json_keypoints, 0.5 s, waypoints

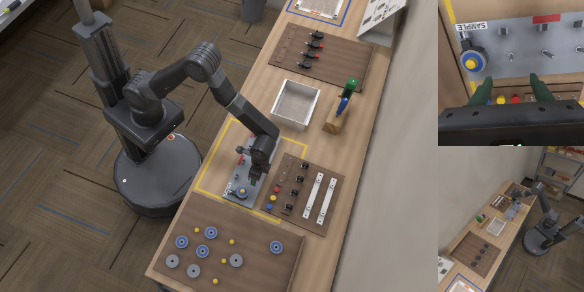R 637 63 874, 0 0 -100, -28 96 0, 67. Base. Camera 918 -520 2189, -32 39 -86, 77 64 0
{"arm": {"points": [636.9, 62.2, 993.7, 648.9, 21.0, 873.5, 624.5, 104.4, 873.9]}, "base": [0.0, 0.0, 0.000]}

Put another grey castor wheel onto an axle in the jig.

{"arm": {"points": [716.5, -116.9, 996.8, 728.8, -158.6, 876.8, 704.4, -75.2, 876.7]}, "base": [-0.1, 0.2, 0.000]}
